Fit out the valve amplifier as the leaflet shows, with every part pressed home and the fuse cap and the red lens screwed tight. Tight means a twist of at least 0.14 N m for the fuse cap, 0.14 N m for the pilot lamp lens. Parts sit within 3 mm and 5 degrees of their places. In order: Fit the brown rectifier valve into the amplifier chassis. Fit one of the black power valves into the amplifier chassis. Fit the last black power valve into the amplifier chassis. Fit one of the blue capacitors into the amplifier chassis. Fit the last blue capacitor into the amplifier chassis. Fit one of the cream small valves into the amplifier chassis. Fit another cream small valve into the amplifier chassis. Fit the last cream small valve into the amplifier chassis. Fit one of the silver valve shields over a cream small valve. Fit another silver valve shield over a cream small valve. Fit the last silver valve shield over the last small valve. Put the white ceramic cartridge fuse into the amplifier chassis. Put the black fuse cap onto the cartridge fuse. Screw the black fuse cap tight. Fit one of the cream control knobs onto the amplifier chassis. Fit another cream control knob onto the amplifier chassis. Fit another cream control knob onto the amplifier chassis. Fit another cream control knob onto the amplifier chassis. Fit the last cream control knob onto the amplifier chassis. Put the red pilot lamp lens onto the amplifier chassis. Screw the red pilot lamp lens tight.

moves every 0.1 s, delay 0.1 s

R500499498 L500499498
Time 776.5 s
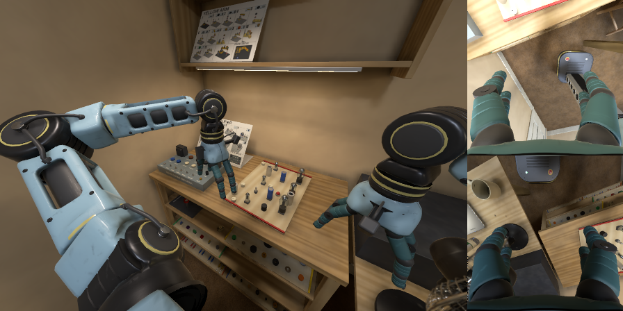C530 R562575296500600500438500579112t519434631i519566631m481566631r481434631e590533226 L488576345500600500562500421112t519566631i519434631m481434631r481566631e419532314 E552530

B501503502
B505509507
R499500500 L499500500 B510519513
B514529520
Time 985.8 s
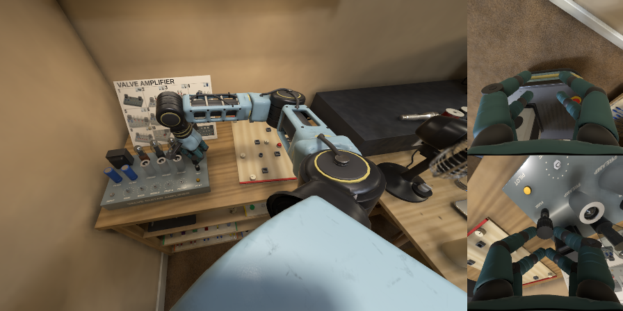C550 R468612346509598518410500544021t519481631i519519631m481507627r481494627e538565346 L449747174507599493440510579040t519528631i519472631m481472631r481527631e440616171 E453550

R501503499
R501505499
R501506499
R501507499
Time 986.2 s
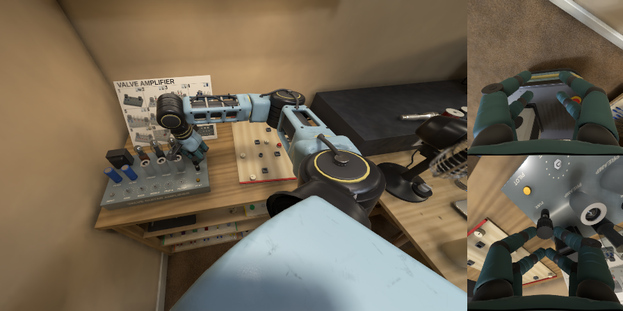C550 R468614346510598519410500544021t519481631i519519631m481507627r481494627e538565346 L449747174507599493440510579040t519528631i519472631m481472631r481527631e440616171 E453550

R501508499
R501508499
R501508499
R501508499
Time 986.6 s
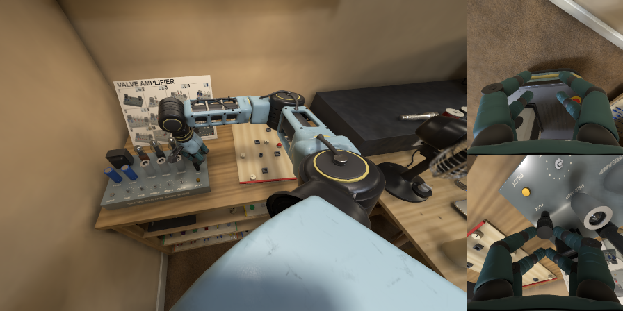C550 R468616346510598519410500544021t519481631i519519631m481507627r481494627e539566346 L449747174507599493440510579040t519528631i519472631m481472631r481527631e440616171 E453550

R501508500
R500508500
R500507500
hold
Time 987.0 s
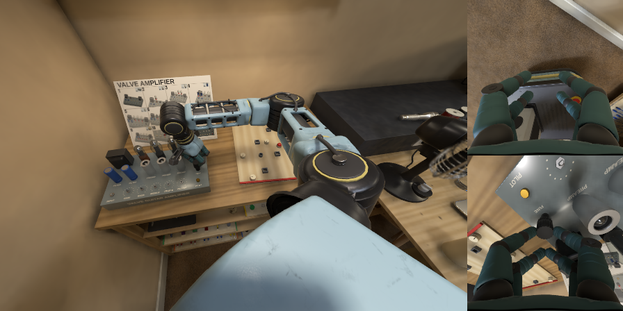C550 R468619346510598519410500544021t519481631i519519631m481507627r481494627e539567345 L449747174507599493440510579040t519528631i519472631m481472631r481527631e440616171 E453550

R501502499
hold
hold
R502500499500506501500t500515495i500476490m500490495r500510495
R503499499500514500500t500516494i500475489m500488494r500511494
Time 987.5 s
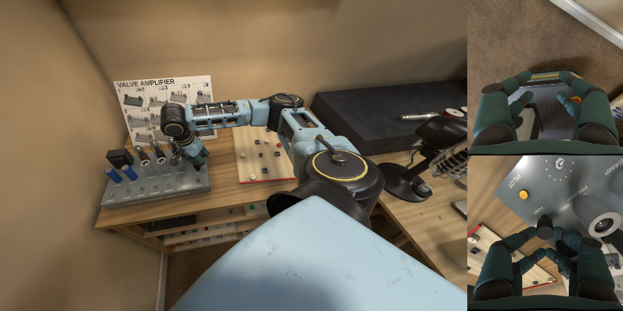C550 R468620346509598519411500545021t519481631i519519631m481507627r481494627e539567345 L449747174507599493440510579040t519528631i519472631m481472631r481527631e440616171 E453550

R504499497500534500500r500512494e493500500
R505500495500553500500i500474489
R506500493500566500500
R505500492500572500500
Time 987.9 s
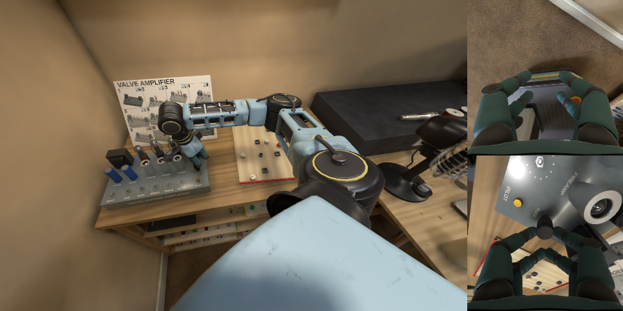C550 R469619344517598512443500582021t519482631i519518631m481506627r481495627e536568345 L449747174507599493440510579040t519528631i519472631m481472631r481527631e440616170 E453550

R503500491500573500500e495499500
R502500491500574500500e498496501
R500499491500574500500
R498500492500574500500
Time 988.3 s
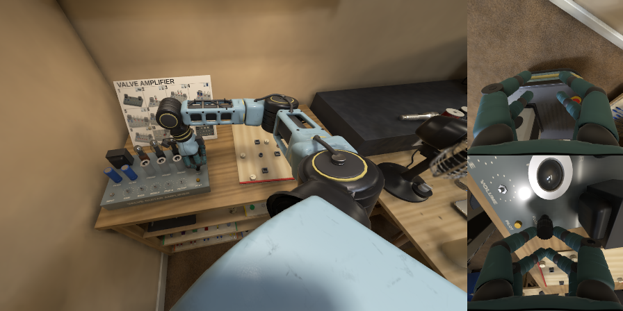C550 R470619341520598495524500597021t519482631i519518631m481506627r481495627e535568345 L449746174507600493440510579040t519528631i519472631m481472631r481527631e440616170 E453550

R496500493500574500500
R496499494500570500500
R497499495500551500500
hold
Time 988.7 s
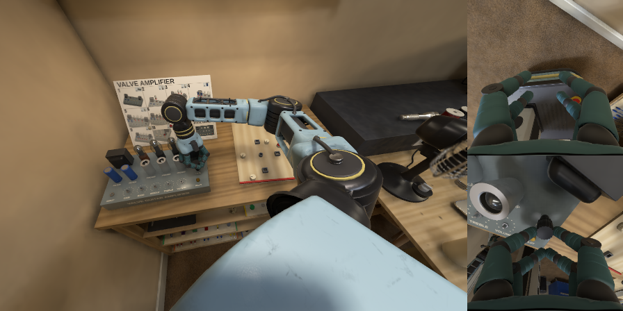C550 R468619339511598483585500552021t519481631i519518631m481506627r481495627e539570345 L449746174507599493440510579040t519528631i519472631m481472631r481527631e440616170 E453550

hold
R501500499500503500500
hold
hold
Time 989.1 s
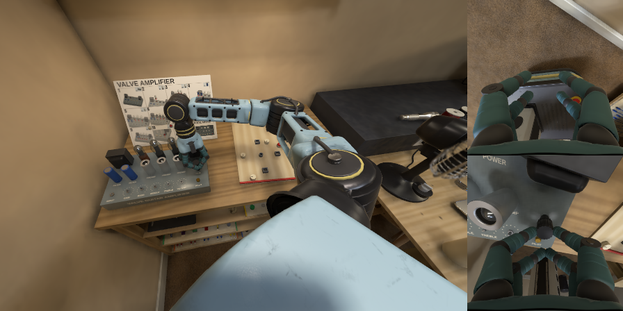C550 R468619338509598482590500544021t519481631i519518631m481506627r481495627e539570345 L449746174507599493440510579040t519528631i519472631m481472631r481527631e440616170 E453550

hold
Rt500508497i500487495m500494497r500506497
R501499500500495500500t500501500i500501500m500501500r500501500
R503499501500475500500t500498500i500502500m500502500r500498500
R505500503500451500500t500496500i500504500m500504500r500496500e490495501
R506500505500433500500t500495500i500505500m500509502r500488502e488493501
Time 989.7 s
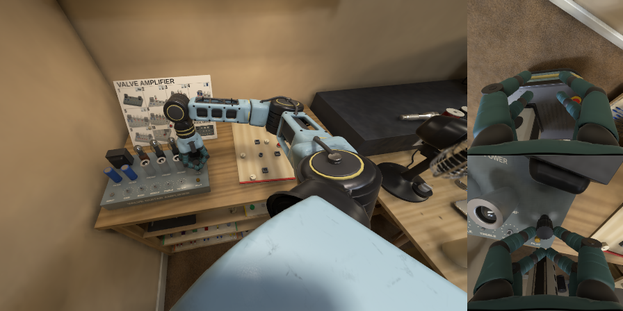C550 R468619339512598483582500557025t519479631i519520631m481508627r481493627e538570345 L449746174507599493440510579040t519528631i519472631m481472631r481527631e440616170 E453550

R505499507500425500500t500495500i500505500m500512503r500487503
R504499508500423499500t500499500i500502500m500512503r500487503
R502499508500423499500m500509502r500491502
R500499508500423500500
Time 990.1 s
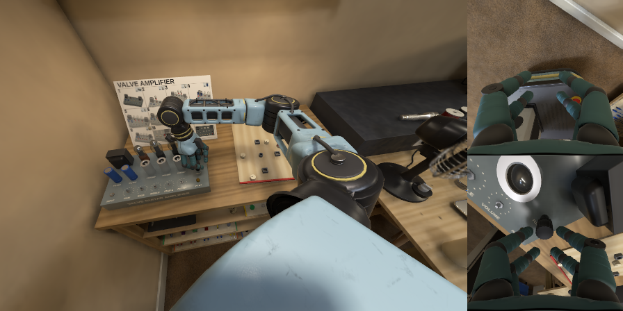C550 R470620342521598498513500599033t519475631i519525631m481519630r481481630e535568345 L449747174507599493440510579040t519528631i519472631m481472631r481527631e440616171 E453550

R498499508500423500500m500503501r500497501e505492502
R496499507500422500500e507491502
R495499506501426500500e511491502
R496500503501447500500m500501500r500499500e508495501
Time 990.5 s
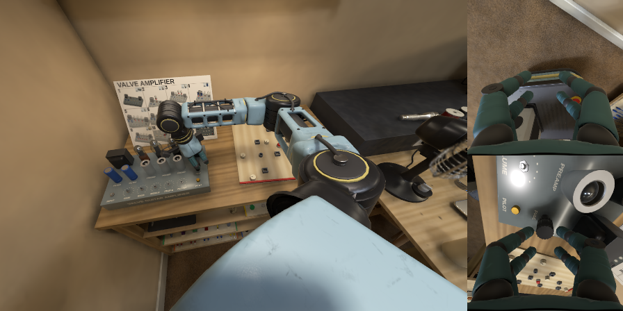C550 R469620345515598514431500573032t519476631i519524631m481523631r481477631e537566346 L449747174507599493440510579040t519528631i519472631m481472631r481527631e440616171 E453550

R498500501500471500500e506496501
hold
hold
hold
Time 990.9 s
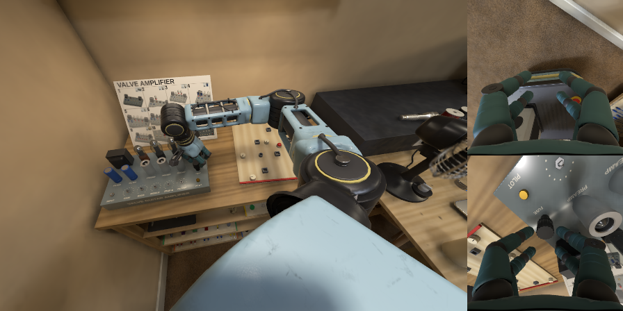C550 R468620345509598519410500544032t519476631i519524631m481524631r481476631e539564346 L449747174507599493440510579040t519528631i519472631m481472631r481527631e440616170 E453550

hold
Rt500504500i500495500m500496500r500505500
hold
Rt500504500i500495500m500496500r500505500
R501500499500501500500t500504500i500495500m500496500r500505500
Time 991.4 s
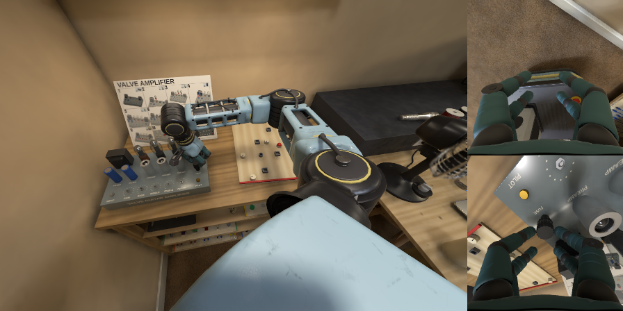C550 R468619346509598519410500544025t519479631i519521631m481521631r481480631e539564346 L449747174507599493440510579040t519528631i519472631m481472631r481527631e440616170 E453550

Rt500499500i500499500m500496500r500505500
R502500499500505500500t500499500m500496500
R503500498500525500500t500503499i500494498m500497499r500504499
R505500496500549500500t500510497i500484494m500489496r500512495
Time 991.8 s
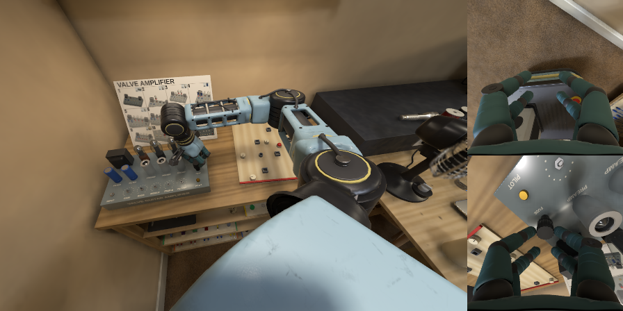C550 R468620345510598518414500551025t519479631i519521632m481517631r481485631e538565346 L449747174507599493440510579040t519528631i519472631m481472631r481527631e440616170 E453550

R506499494500567500500t500516495i500476490m500481492r500519491
R506499492500574500500t500516494i500474489m500480491r500520490
R504499491500576500500t500517494i500474489e492507498
R502499491500577500500r500511494e497504499
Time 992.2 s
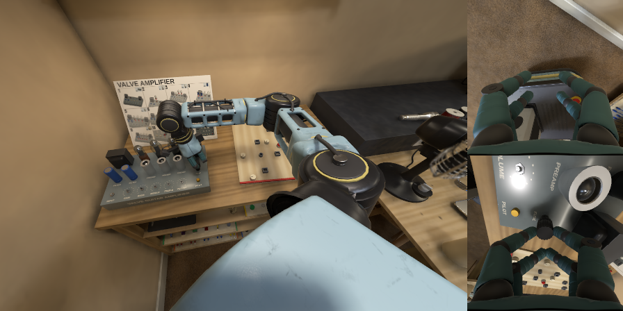C550 R470620343520598505476500597021t519481631i519518631m481507627r481495627e536568345 L449747174507599493440510579040t519528631i519472631m481472631r481527631e440616170 E453550

R500499491500577500500
R499499491500578500500
R497499492500578500500
R496499493500574499500
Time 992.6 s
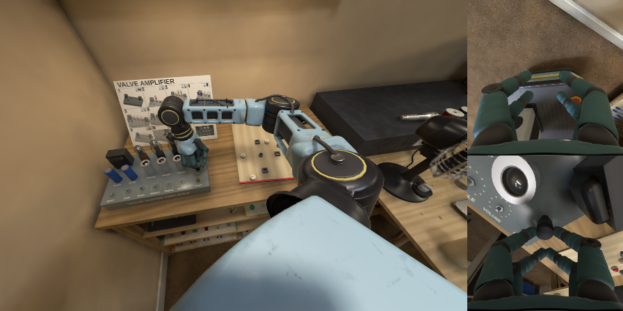C550 R469620340517598488560500580021t519481631i519518631m481507627r481495627e537569345 L449746174507599493440510579040t519528631i519472631m481472631r481527631e440616170 E453550

R497499495500553499500
R499499497500529500500
hold
R501499499
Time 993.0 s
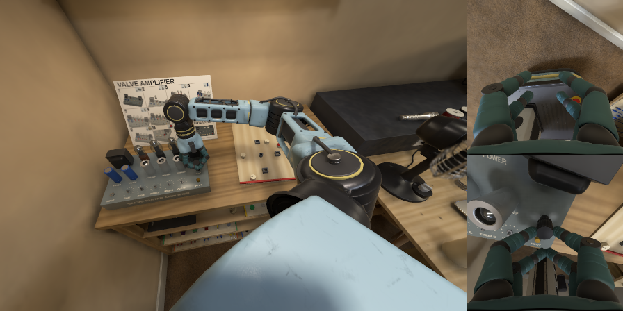C550 R468620338510598481590500544021t519481631i519518631m481507627r481495627e539571344 L449746174507599493440510579040t519528631i519472631m481472631r481527631e440616170 E453550

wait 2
Rt500509497i500487495m500494497r500506497
R502499499500495500500t500499500i500501500m500501500r500501500
R504499501500475500500t500498500i500502500m500502500r500498500
R505499503500451500500t500496500i500504500m500504500r500496500e490494501
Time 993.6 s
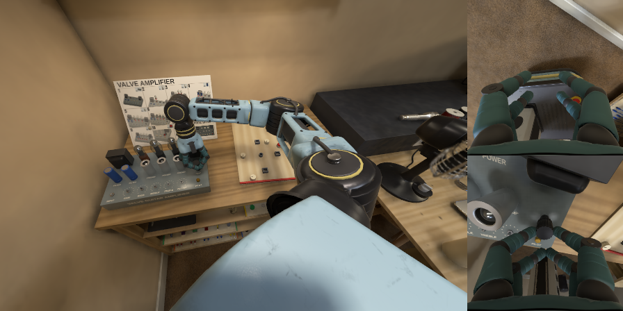C550 R468620339511598482586500551024t519479631i519520631m481509627r481495627e539571344 L449746174507599493440510579040t519528631i519472631m481472631r481527631e440616170 E453550

R506499505500433500500t500495500i500505500m500509502r500488502
R505500507501425500500t500495500m500511503r500486503
R503500508501423500500t500499500m500511503r500487503
R502499508501423499500i500501500m500508502r500491502
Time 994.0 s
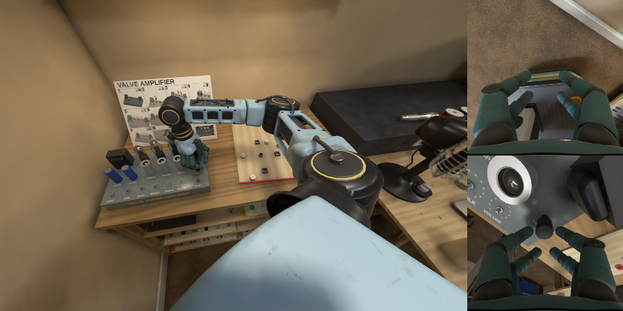C550 R470620341520598495524500597034t519474631i519524631m481518630r481482629e536569345 L449747174507599493440510579040t519528631i519472631m481472631r481527631e440616171 E453550

R500499508500423499500m500505501r500494502e500492502
R498499507500423499500m500503501e503491502
R496499507500422500500m500502501e507491502
R495499505500426500500e511492502
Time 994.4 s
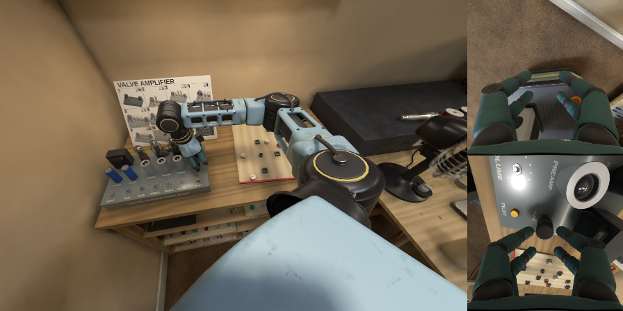C550 R469620344517598513440499580032t519476631i519524631m481523631r481477631e536566345 L449747174507599493440510579040t519528631i519472631m481472631r481527631e440616171 E453550

R497499504500447500500m500501500r500499500
R498500501500471500500
hold
R500500500
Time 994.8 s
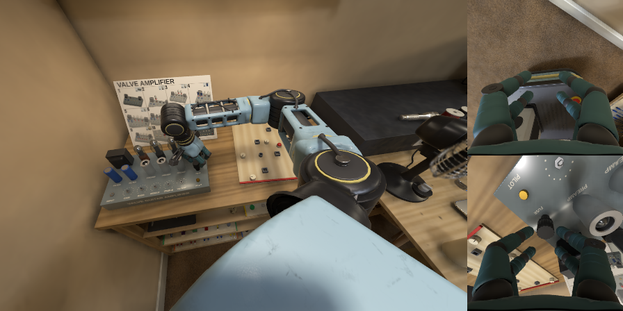C550 R468620345509598519410499544032t519476631i519524631m481524631r481476631e539565346 L449746174507599493440510579040t519528631i519472631m481472631r481527631e440616170 E453550

hold
hold
Rt500505500i500494500m500495500r500505500
hold
Rt500505500m500495500r500505500
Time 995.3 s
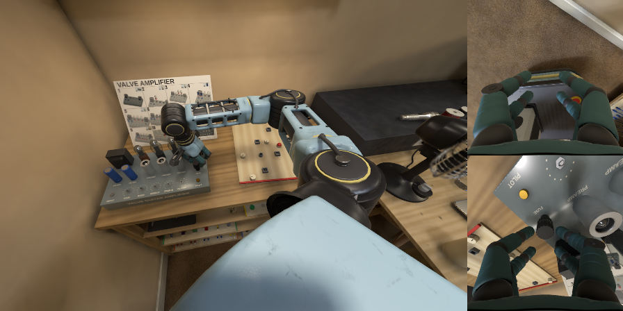C550 R468620346509598519410499544026t519479631i519521631m481521631r481479631e539565346 L449746174507599493440510579040t519528631i519472631m481472631r481527631e440616170 E453550

R501500499500501500500t500505500m500495500r500505500
Rt500501500m500499500r500502500
R501500499500505500500t500506498i500488496m500491497r500510497
R503500497500525500500t500512495i500479491m500483492r500517492
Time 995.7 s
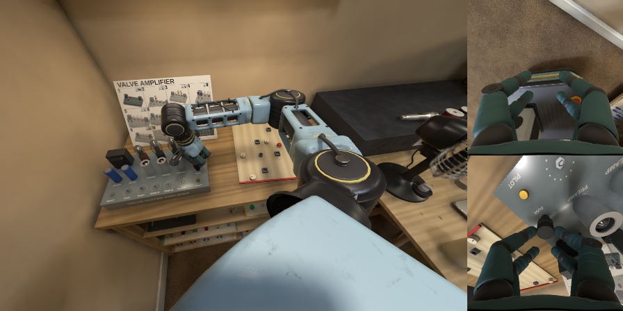C550 R468620346509598519411499546024t519481631i519520632m481517631r481483631e539565346 L449746174507599493440510579040t519528631i519472631m481472631r481527631e440616170 E453550

R505499495500549500500t500516493i500474488m500478489r500522489
R506499493500567500500m500484492r500516492
R505499492500574500500t500516494i500474489m500489495r500511495e489507498
R504499491500576500500e492506498
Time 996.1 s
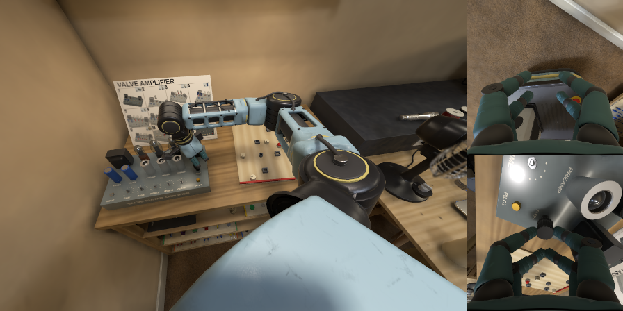C550 R470620344518598509456500590021t519482630i519519631m481506626r481494626e536567345 L449746174507599493440510579040t519528631i519472631m481472631r481527631e440616170 E453550

R502499491500577500500e497504499
R500499491500577500500
R498499491500578500500
R496499492500578500500
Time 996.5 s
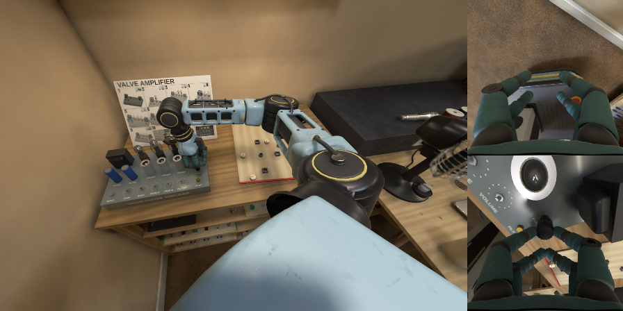C550 R470620340519598492541500591021t519482631i519518631m481506626r481494627e536569345 L449746174507599493440510579040t519528631i519472631m481472631r481527631e440616170 E453550

R495499493500574500500
R497499496500553500500
R499499498500529500500
R500499499
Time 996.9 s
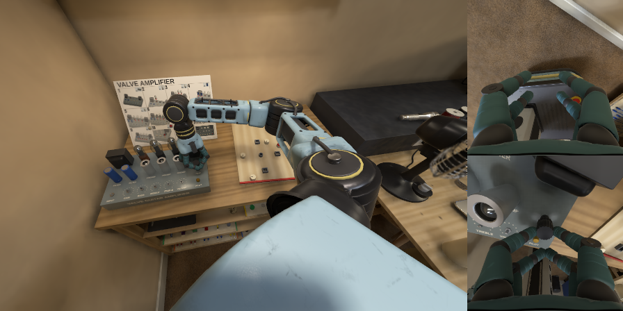C550 R468620338510598482589500546021t519481631i519518631m481506626r481494627e539571344 L449746174507599493440510579040t519528631i519472631m481472631r481527631e440616170 E453550

hold
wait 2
Rt500509497i500487495m500495497r500506497
R502499500500495500500t500501500i500501500m500501500r500501500
R503499501500475500500t500498500i500502500m500502500r500498500
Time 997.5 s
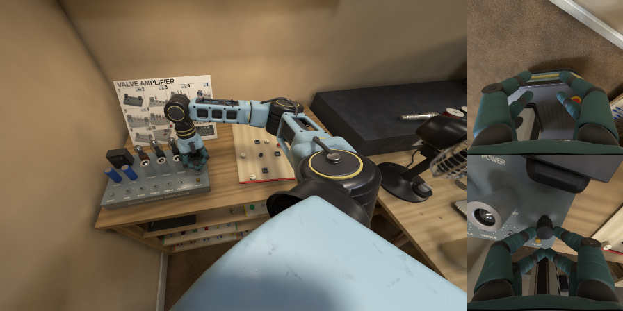C550 R468620338510598481589500545022t519481631i519519631m481507627r481494627e539571344 L449746174507599493440510579040t519528631i519472631m481472631r481527631e440616170 E453550

R505499503500451500500t500496500i500504500m500504500r500496500e490494501
R506499505500433500500t500495500i500505500m500509502r500489502e488493501
R506499507500426500500t500495500i500505500m500512503r500487503e490491502
R504499508500423500500t500499500i500502500m500512503r500488503
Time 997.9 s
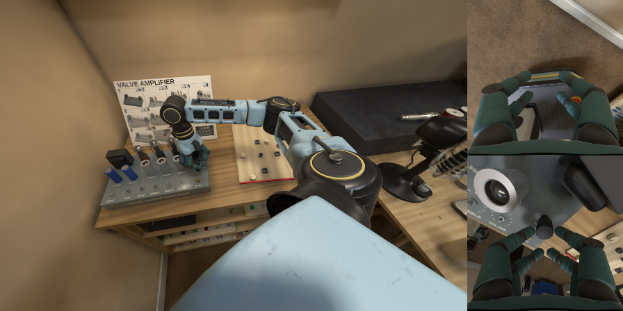C550 R470620340519598491545500589032t519475631i519524631m481514628r481486628e536569345 L449747174507599493440510579040t519528631i519472631m481472631r481527631e440616171 E453550

R502499508501423500500m500509503r500491503
R499499508501422500500
R498499508501423500500m500503501r500496501
R496500507500422499500m500502500e507491502
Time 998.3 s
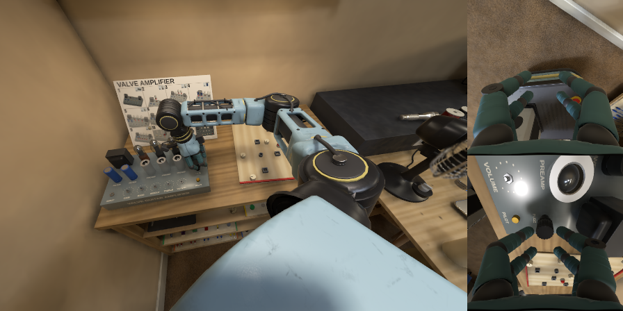C550 R470619344518598509459499591032t519476631i519525631m481523631r481478631e536567345 L449746174507599493440510579040t519528631i519472631m481472631r481527631e440616170 E453550

R495500506500427499500
R496500503500447499500m500501500
R498499501500471500500
R500499500
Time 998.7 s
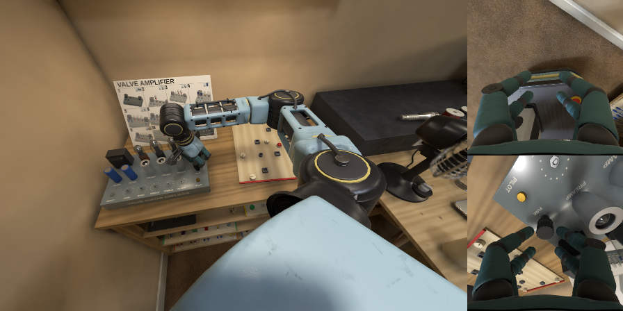C550 R468620345510598519411500546032t519476631i519525631m481524631r481476631e538565346 L449746174507599493440510579040t519528631i519472631m481472631r481527631e440616170 E453550

hold
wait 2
Rt500505500i500494500m500496500r500505500
hold
Rt500505500m500496500r500505500
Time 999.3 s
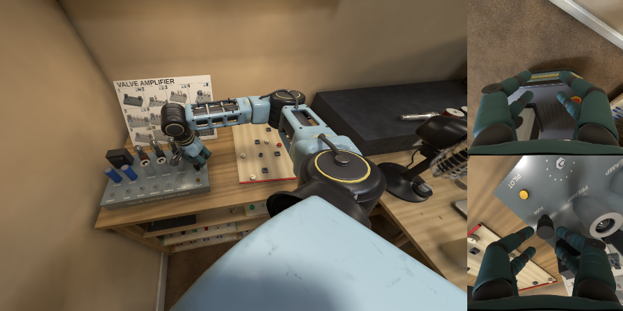C550 R468620345509598519410500544028t519478631i519522631m481522631r481478631e539565346 L449746174507599493440510579040t519528631i519472631m481472631r481527631e440616170 E453550

R501500499500501500500t500505500i500499500m500496500r500505500
Rt500499500m500496500r500505500
R501500499500505500500t500499500m500496500
R503500498500525500500t500504499i500492498m500496499r500505499
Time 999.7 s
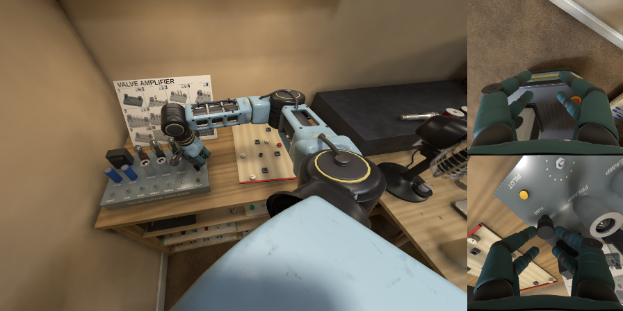C550 R468620345509598519411500545025t519480631i519521632m481518631r481484631e539565346 L449746174507599493440510579040t519528631i519472631m481472631r481527631e440616170 E453550

R505500496500549500500t500512496i500483494m500488495r500512495
R506500494500567500500t500517494i500475490m500480491r500520490
R505499492500574500500t500517493i500474489m500481491r500519490e490506498
R504499491500576500500t500517493i500474488r500513493e492506498
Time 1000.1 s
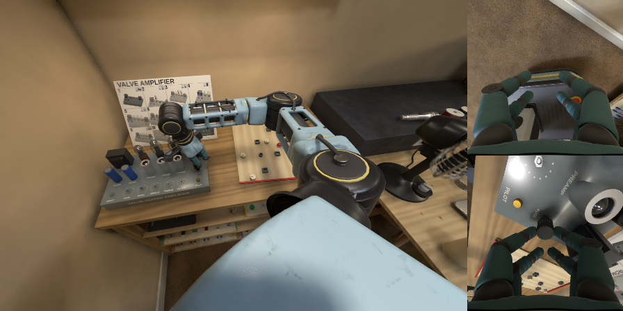C550 R469620344517598511446500584021t519482631i519519631m481507627r481495627e536567345 L449746174507599493440510579040t519528631i519472631m481472631r481527631e440616170 E453550

R502499491500577500500e497504499
R500499491500577500500
R499499491500578500500
R497499492500578500500
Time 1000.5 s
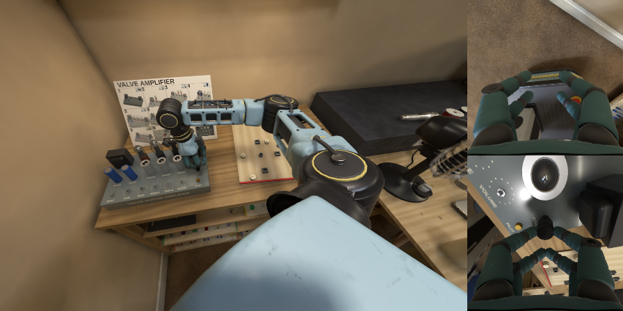C550 R470620341520598494530500595021t519482631i519519631m481506627r481495627e536569345 L449746174507599493440510579040t519528631i519472631m481472631r481527631e440616170 E453550

R496499493500574500500
R497499496500553500500
R499499498500529500500
hold
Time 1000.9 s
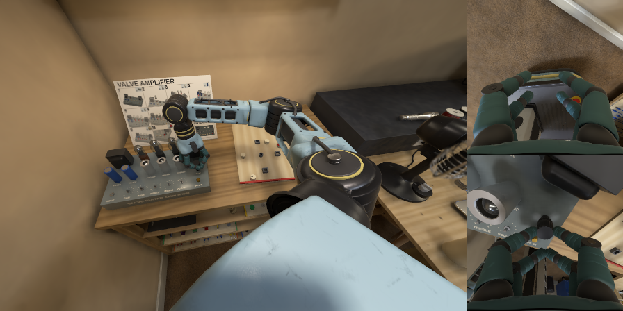C550 R468620338510598482587500549021t519482631i519518631m481506627r481495627e539571344 L449746174507599493440510579040t519528631i519472631m481472631r481527631e440616170 E453550

R501499499
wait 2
Rt500509497i500487495m500494497r500506497
R502499500500495500500t500499500i500501500m500501500r500501500
R504499501500475500500t500498500i500502500m500502500r500498500
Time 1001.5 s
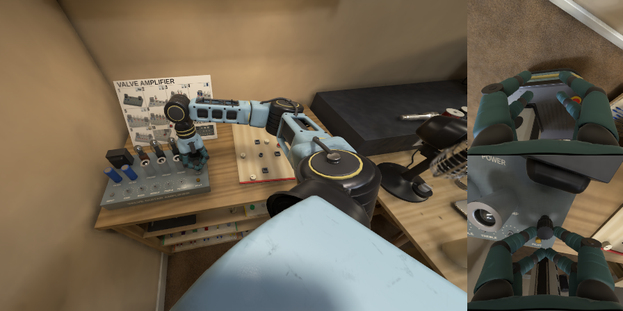C550 R468620338509598481590500545021t519481631i519519631m481507627r481495627e539571344 L449746174507599493440510579040t519528631i519472631m481472631r481527631e440616170 E453550

R506499503500451500500t500496500i500504500m500504500r500496500e490494501
R506499505500433500500t500495500i500506500m500509502r500489502e488493501
R505499507501426500500t500495500i500505500m500511503r500487503e489493501
R503500508501423500500t500499500i500502500m500511503r500487503e491494501
